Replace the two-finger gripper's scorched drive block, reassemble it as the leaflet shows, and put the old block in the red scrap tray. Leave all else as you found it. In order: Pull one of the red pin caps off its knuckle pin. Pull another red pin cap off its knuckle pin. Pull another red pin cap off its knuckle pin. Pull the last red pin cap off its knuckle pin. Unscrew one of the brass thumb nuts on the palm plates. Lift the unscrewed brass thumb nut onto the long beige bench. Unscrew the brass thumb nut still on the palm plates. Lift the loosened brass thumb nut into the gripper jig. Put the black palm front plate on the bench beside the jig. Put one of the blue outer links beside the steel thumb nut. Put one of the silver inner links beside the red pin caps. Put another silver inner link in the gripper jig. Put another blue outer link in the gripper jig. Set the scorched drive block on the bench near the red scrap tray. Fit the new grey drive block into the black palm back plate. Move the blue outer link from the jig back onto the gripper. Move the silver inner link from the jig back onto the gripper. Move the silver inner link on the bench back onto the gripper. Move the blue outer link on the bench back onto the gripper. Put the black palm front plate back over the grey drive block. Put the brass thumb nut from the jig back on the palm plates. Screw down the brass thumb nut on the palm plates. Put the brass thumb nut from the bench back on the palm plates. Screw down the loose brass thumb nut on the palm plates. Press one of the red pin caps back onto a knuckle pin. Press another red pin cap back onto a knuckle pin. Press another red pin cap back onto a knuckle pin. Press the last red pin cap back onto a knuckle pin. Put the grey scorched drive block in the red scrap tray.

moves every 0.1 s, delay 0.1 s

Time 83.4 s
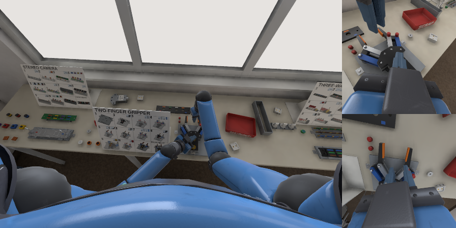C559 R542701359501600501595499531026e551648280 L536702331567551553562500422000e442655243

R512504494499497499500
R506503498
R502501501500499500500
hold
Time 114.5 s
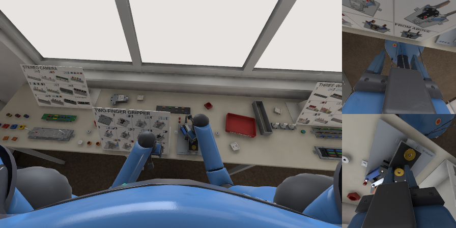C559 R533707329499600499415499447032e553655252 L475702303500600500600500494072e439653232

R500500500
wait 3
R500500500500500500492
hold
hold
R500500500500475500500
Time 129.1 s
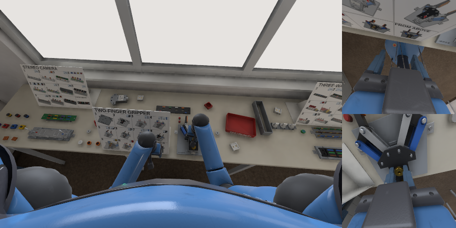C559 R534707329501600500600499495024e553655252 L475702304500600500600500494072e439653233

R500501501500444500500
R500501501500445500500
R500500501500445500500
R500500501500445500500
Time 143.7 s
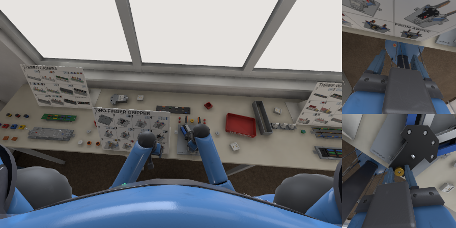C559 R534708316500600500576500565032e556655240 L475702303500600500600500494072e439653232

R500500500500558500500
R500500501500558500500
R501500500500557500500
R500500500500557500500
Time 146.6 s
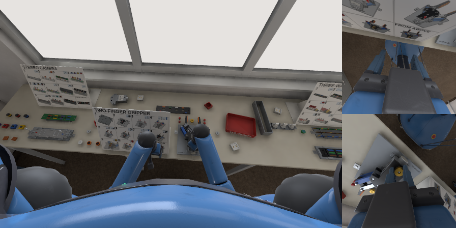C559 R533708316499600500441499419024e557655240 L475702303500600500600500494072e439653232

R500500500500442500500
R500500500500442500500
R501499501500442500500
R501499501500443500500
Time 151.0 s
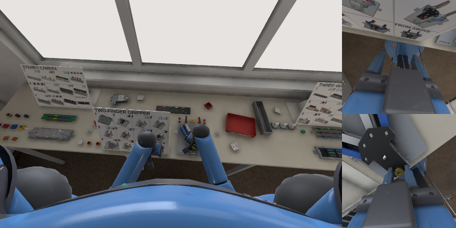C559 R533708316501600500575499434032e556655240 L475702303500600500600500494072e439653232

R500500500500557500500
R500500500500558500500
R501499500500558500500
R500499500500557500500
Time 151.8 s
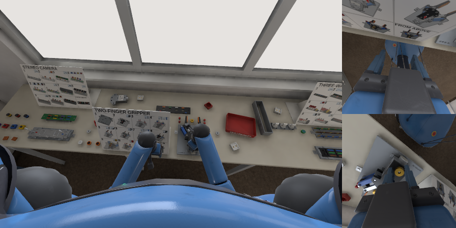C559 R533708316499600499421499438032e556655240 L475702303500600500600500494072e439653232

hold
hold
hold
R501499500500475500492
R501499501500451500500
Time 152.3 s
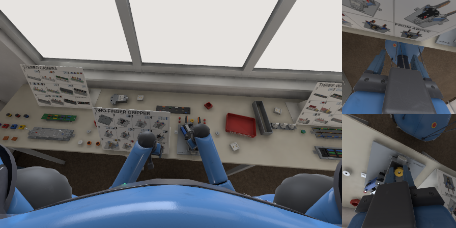C559 R533708317499600499416499446024e556655240 L475702303500600500600500494072e439653232

R501499500500443500500
R501499500500442500500
R501499500500442500500
R501499500500442500500
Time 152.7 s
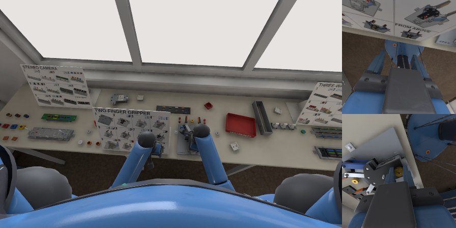C559 R533708316500600499481499402024e557655240 L475702303500600500600500494072e439653232

R500499500500442500500
R500499500500442500500
R500499500500442500500
R500499500500442500500
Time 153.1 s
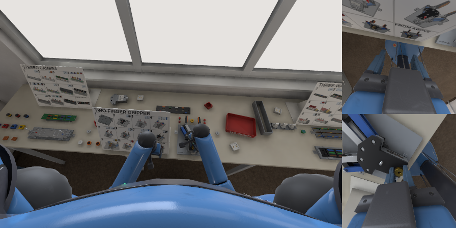C559 R533708316501600499564499423024e556655240 L475702303500600500600500494072e439653232

R500499500500442500500
R500499500500443500500
R500499500500443500500
R500499500500442500500
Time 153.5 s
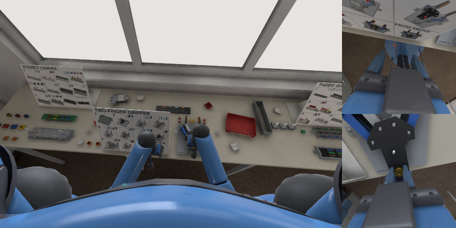C559 R534707316501600500600499501024e556655240 L475702303500600500600500494072e439653232

R500499500500442500500
R500499500500443500500
R500499500500443500500
R500500500500442500500
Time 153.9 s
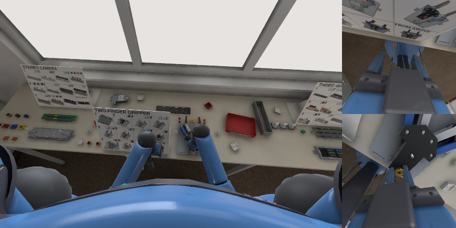C559 R534707316501600501563499578024e556655240 L475702303500600500600500494072e439653232

R501500500500442500500
R501500500500442500500
R501500500500443500500
R501500500500442500500
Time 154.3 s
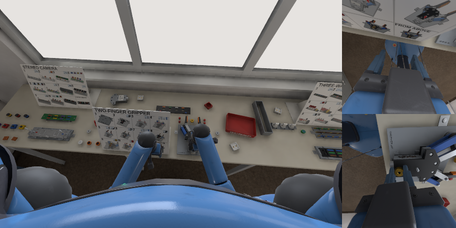C559 R534707317500600501479499598024e557655240 L475702304500600500600500494072e439653232

R501500500500442500500
R501500500500442500515
R501500500500443499508
R501500500500447499500
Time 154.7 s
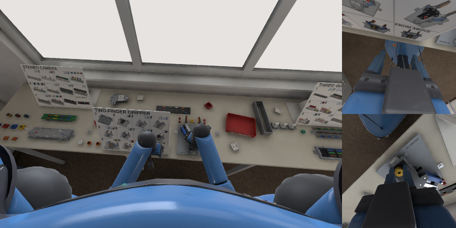C559 R533707317499600500411499545024e557655240 L475702303500600500600500494072e439653232

R501500500500467500500
R500500500500493500500
R499500500500523500500
R499499500500546500500
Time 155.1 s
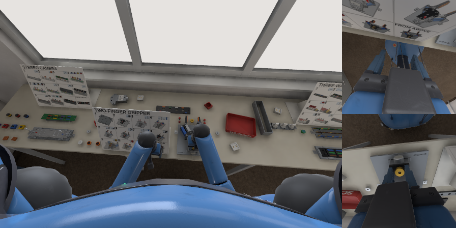C559 R533707317499600500400499498032e556655240 L475702303500600500600500494072e439653232

R500499500500555500500
R500500500500557500500
R500500500500558500500
R500499500500558500500
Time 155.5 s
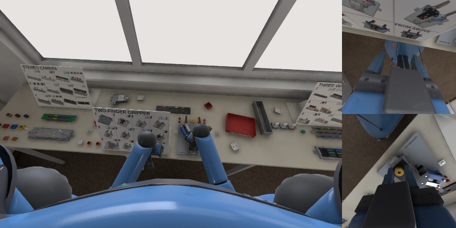C559 R533707317499600500428499569032e556655240 L475702303500600500600500494072e439653232

R500499500500558500500
R500500500500558500500
R500500500500558500500
R500500499500557500500
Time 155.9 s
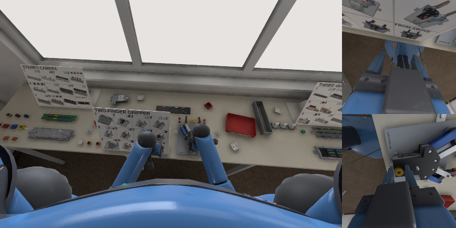C559 R534707317500600501509499600032e556655240 L475702303500600500600500494072e439653232

R500500499500557500500
R500500500500558500500
R500500500500558500500
R500500501500558500500
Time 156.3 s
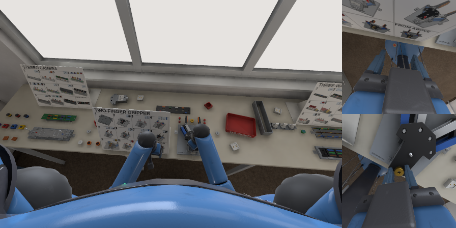C559 R534707316501600501582499557032e556655240 L475702303500600500600500494072e439653232

R500500500500557500500
R500499500500557500500
R500499500500557500500
R500499500500558500500
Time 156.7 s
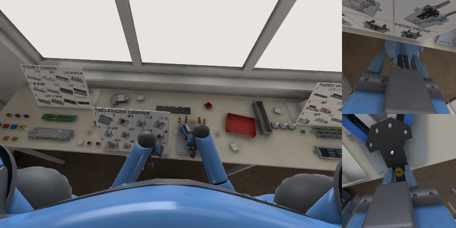C559 R534707316501600500596499472032e556655240 L475702303500600500600500494072e439653232

R500500499500558500500
R500500499501557500500
R500500499501558500500
R500499500500558501500
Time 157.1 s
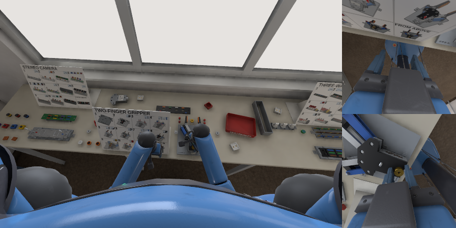C559 R533707316501600499539499408032e556655240 L475702303500600500600500494072e439653232

R500499500500557501500
R500500500500557500500
R500501500500558500500
R499500501500554500485
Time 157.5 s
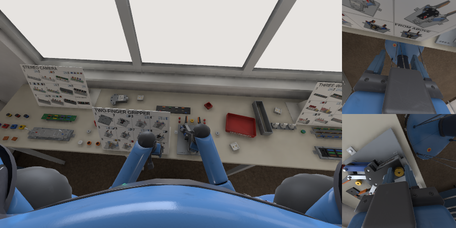C559 R533707316500600499454499411032e556655240 L475702303500600500600500494072e439653232

R500500500500533500500
R500500500500511500500
hold
hold
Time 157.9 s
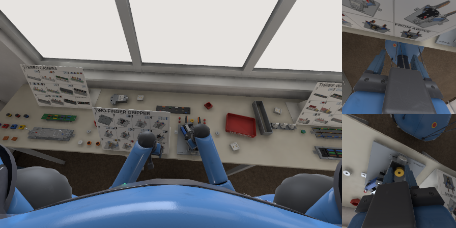C559 R533707316499600500416499446028e556655240 L475702303500600500600500494072e439653232

hold
hold
R501500501500500500492
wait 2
R500499500500475500500
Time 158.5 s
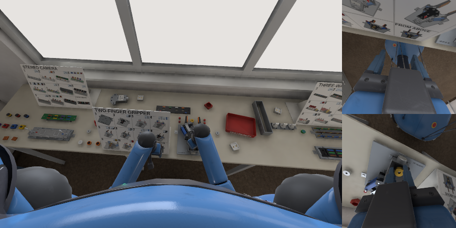C559 R533707317499600499416499446024e557655240 L475702304500600500600500494072e439653232

R500499500500451500500
R500499500500443500500
R499499500500443500500
R500499500500443500500
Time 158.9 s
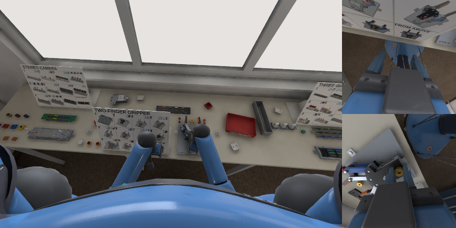C559 R533707316500600499470499404024e556655240 L475702303500600500600500494072e439653232

R500499500500442500500
R500499500500442500500
R500499500500442500500
R500499499500442500500
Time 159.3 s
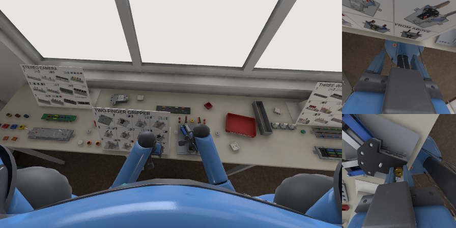C559 R533707316500600499555499417024e556655240 L475702303500600500600500494072e439653232

R500499499500442500500
R500499499500442500500
R500499499500443500500
R499499499500443500500
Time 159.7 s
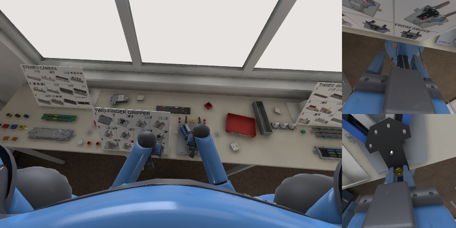C559 R534707316501600500600499490024e556655240 L475702303500600500600500494072e439653232

R499500499500443500500
R500500499500442500500
R500499499500442500500
R500499499500442500500
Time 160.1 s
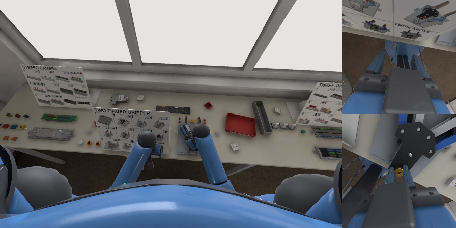C559 R534707316501600501571499571024e556655240 L475702303500600500600500494072e439653232

R500499499500442500500
R500500499500442500500
R500500499500443500500
R500499500500443500500
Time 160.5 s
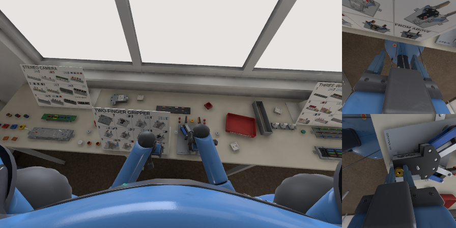C559 R534707317500600501490499599024e556655240 L475702303500600500600500494072e439653232

R500499500500442500500
R500499500500442500500
R500499500500442500514
R500499501500442500508
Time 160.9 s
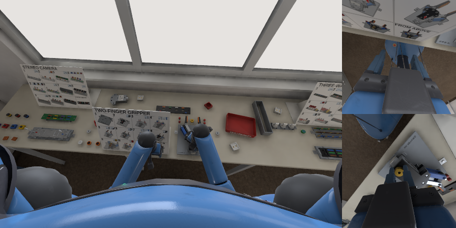C559 R533707317499600500417499555024e556655240 L475702303500600500600500494072e439653232

R500499501500447500500
R500499501500467500500
R500499500500493500500
R500500499500523500500
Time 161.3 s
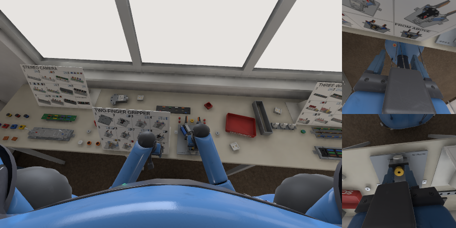C559 R533707317499600500400499496032e556655240 L475702303500600500600500494072e439653232

R500500499500546500500
R500500500500556500500
R500500500500558500500
R500500500500558500500
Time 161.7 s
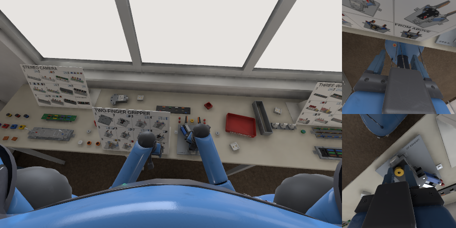C559 R533707317499600501421499561032e556655240 L475702303500600500600500494072e439653232

R500500500500558500500
R500500500500558500500
R500500500500557500500
R500500499500557500500
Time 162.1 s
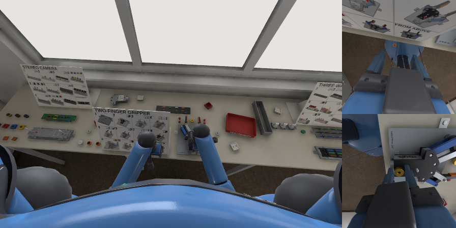C559 R534707317500600501497499600032e556655240 L475702303500600500600500494072e439653232

R500499500500558500500
R500499500500558500500
R500499500500558500500
R500500500500557501500
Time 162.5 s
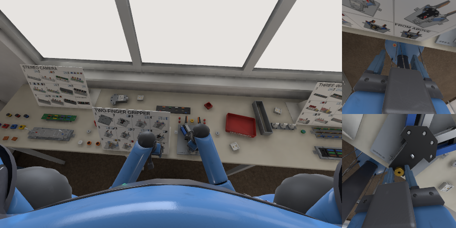C559 R534707316501600501576499565032e556655240 L475702303500600500600500494072e439653232

R500500500500557501500
R500500500500558500500
R500500500500558500500
R500500499500558500500
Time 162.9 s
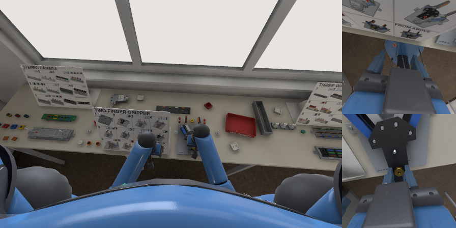C559 R533707316501600500598499483032e556655240 L475702303500600500600500494072e439653232

R500500499500557500500
R500500500500557500500
R500500500500558500500
R500500500500558500500
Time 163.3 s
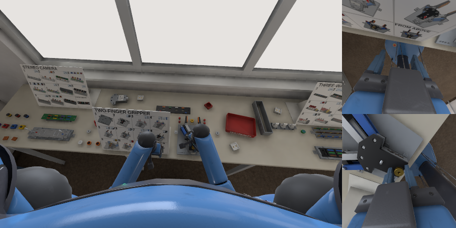C559 R533707316501600499549499413032e556655240 L475702303500600500600500494072e439653232

R500500500500557500500
R500500500500557500500
R500500500500558500500
R500499500501558500500
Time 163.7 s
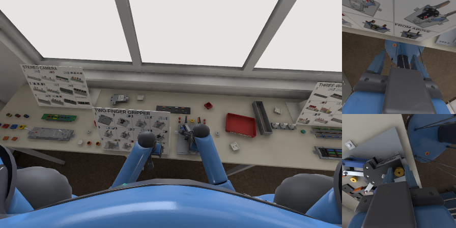C559 R533707316500600499464499407032e556655240 L475702303500600500600500494072e439653232

R500499500501553500485
R499500500500533500500
hold
hold
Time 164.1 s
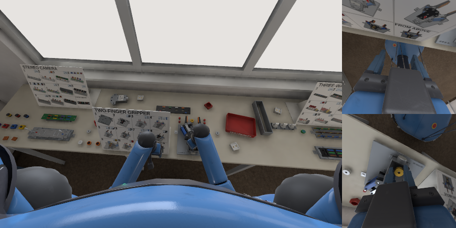C559 R533707316500600499416499446024e556655240 L475702303500600500600500494072e439653232

R500499500500500500500
hold
R500499500500500500492
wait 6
R500498500500477500500
R500498500500453500500
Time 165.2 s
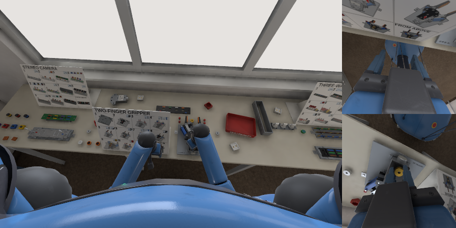C559 R533707316500600499419499442024e556655240 L475702303500600500600500494072e439653232

R500498500500446500500
R500498500500446500500
R499498500500445500500
R499499500500445500500
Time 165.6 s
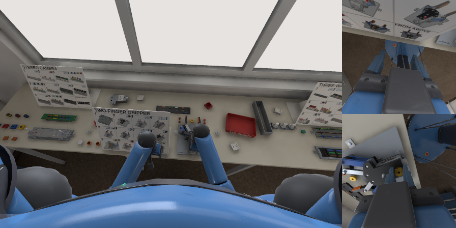C559 R533707316500600499487499401024e556655240 L475702303500600500600500494072e439653232

R500498500500445500500
R500498500500446500500
R500499500500446500500
R500499500500445500500
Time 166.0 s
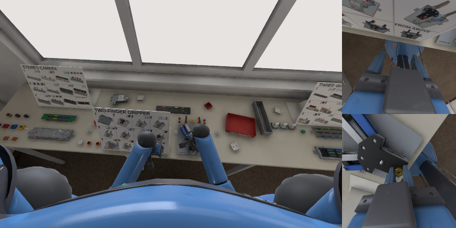C559 R533707316501600500565499424024e556655240 L475702303500600500600500494072e439653232

R500498500500445500500
R500498500500445500500
R500498500500446500500
R500498500500446500500
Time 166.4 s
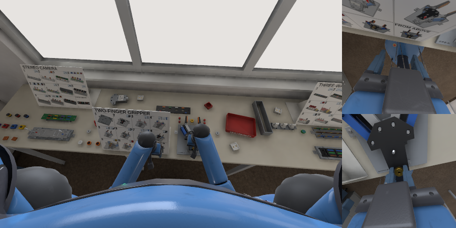C559 R533707316501600500600499498024e556655240 L475702303500600500600500494072e439653232

R500498500500446500500
R500498500500445500500
R500498500500445500500
R500498500500445500500
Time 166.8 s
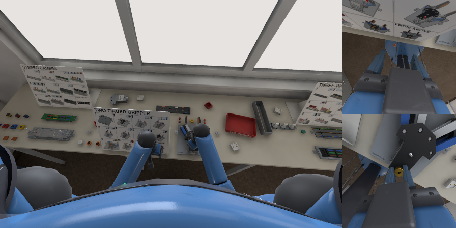C559 R534707316500600500568500573024e556655240 L475702303500600500600500494072e439653232

R500498500501446500500
R500498500501446500500
R500499500500445500500
R500499500500449500500
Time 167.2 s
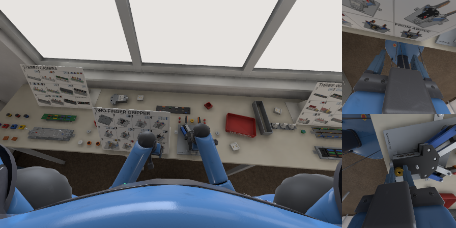C559 R534706317500600501491499600024e556655240 L475702304500600500600500494072e439653232

R500498500500469500500
R500497500
R500498500500498500500
hold
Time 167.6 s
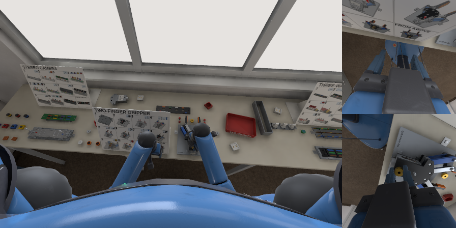C559 R533706317499600500455499589024e556655240 L475702303500600500600500494072e439653232

hold
R499496499
R499493499
R500493500
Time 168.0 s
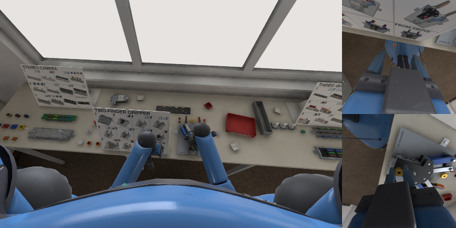C559 R533704317499600501454499589024e556655240 L475702303500600500600500494072e439653232

R501494500
hold
hold
hold
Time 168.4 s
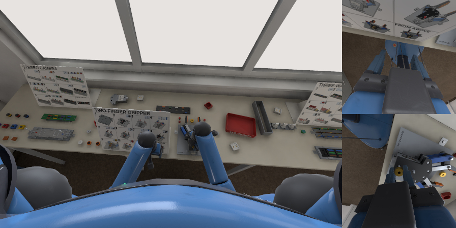C559 R533703317499600501454499589024e556655240 L475702303500600500600500494072e439653232

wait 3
R501497508500502500500
R503495518500505499500
R503497530500510499500
R503499540500514500500
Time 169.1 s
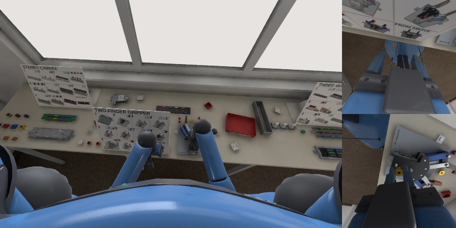C559 R534702321500600501457499590024e555655244 L475701304500600500600500494072e439653232

R503499545500518500500
R503499546501520500500
R503499542501519500500
R502499538500516500500
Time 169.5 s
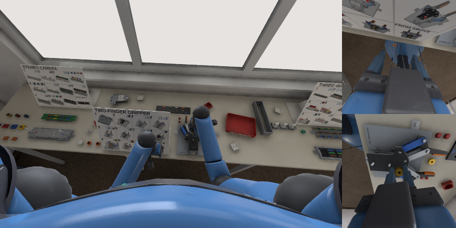C559 R535702339500600500482500598024e551653261 L475702303500600500600500494072e439653232

R502502531500512500500
R502506524501508500500
R501511516501505500500
R501517510501504500500
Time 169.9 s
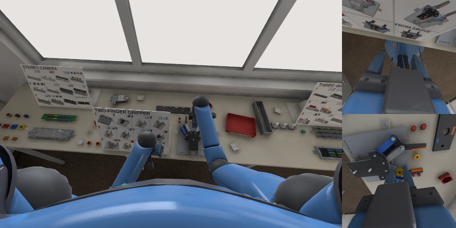C559 R536703354500600500502500600024e549650275 L475702303500600500600500494072e439653232

R501523504
R501526500
R500523500
R499517501
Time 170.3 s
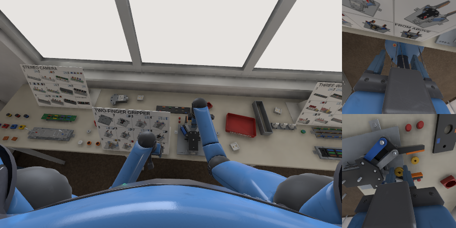C559 R536713356500600501505499600024e549649277 L475702303500600500600500494072e439653232

R499513501
R499510500500500500514
R500505500500500500510
hold
